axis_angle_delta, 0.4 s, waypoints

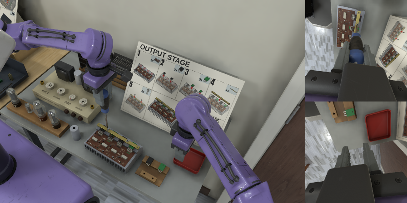R 430 -221 971, 0 0 -100, 100 3 0, 30. L 412 71 1049, 0 0 -100, 100 2 0, 29. Base. Camera 10 -355 1709, 55 33 -76, 56 -83 4

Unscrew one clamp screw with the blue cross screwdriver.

right position: 0.0 0.0 0.0; rotation: -0.16 0.99 -0.01 0.1
left position: 0.0 0.0 0.0; rotation: -0.01 0.00 -1.00 27.9; gripper: 0.0
base: 0.0 0.0 0.0
